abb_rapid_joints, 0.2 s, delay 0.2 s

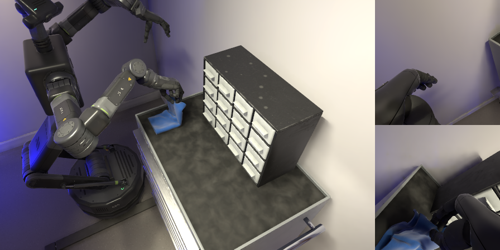R joints 4 99 19 125 71 -71 39, 428 -407 103, 13 -21 -97, 99 -1 13, 2, tips 16 40 123, 24 57 125, 6 56 124, -10 43 56, -22 42 51. L joints 119 6 -80 81 76 -97 73, 500 -61 201, 0 0 -100, -100 0 0, 96, tips 15 12 123, 21 -106 124, 4 -106 125, -13 -107 122, -28 -104 102. Torso joints 250. Camera 162 -1134 796, 27 62 -74, 90 -44 -4
T_ROB_R: MoveAbsJ [3.6,99.1,19.4,124.9,71.3,-71.3,38.7], vmax, fine, tool0;
T_ROB_R: g_MoveTo 1.7;
T_ROB_R: Set_thumb [15.8,40.1,123.1];
T_ROB_R: Set_index [23.9,57.2,125.0];
T_ROB_R: Set_middle [6.2,56.4,124.1];
T_ROB_R: Set_ring [-10.1,42.8,55.7];
T_ROB_R: Set_little [-21.8,41.7,50.9];
T_ROB_L: MoveAbsJ [119.1,6.0,-79.6,81.0,76.4,-96.9,73.1], vmax, fine, tool0;
T_ROB_L: g_MoveTo 96.0;
T_ROB_L: Set_thumb [15.1,12.0,123.1];
T_ROB_L: Set_index [21.1,-105.7,124.2];
T_ROB_L: Set_middle [4.0,-106.2,125.3];
T_ROB_L: Set_ring [-12.5,-106.9,121.5];
T_ROB_L: Set_little [-28.1,-104.4,102.2];
Set_torso [250.4];

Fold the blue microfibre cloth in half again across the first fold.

T_ROB_R: MoveAbsJ [5.5,72.7,30.0,134.9,62.8,-91.6,29.4], vmax, fine, tool0;
T_ROB_R: g_MoveTo 0.0;
T_ROB_R: Set_thumb [16.8,50.0,119.5];
T_ROB_R: Set_index [22.8,50.3,122.9];
T_ROB_R: Set_middle [6.0,51.9,122.1];
T_ROB_R: Set_ring [-10.6,42.2,56.2];
T_ROB_R: Set_little [-21.3,41.3,51.4];
T_ROB_L: MoveAbsJ [119.0,6.1,-79.6,81.1,76.4,-96.8,73.1], vmax, fine, tool0;
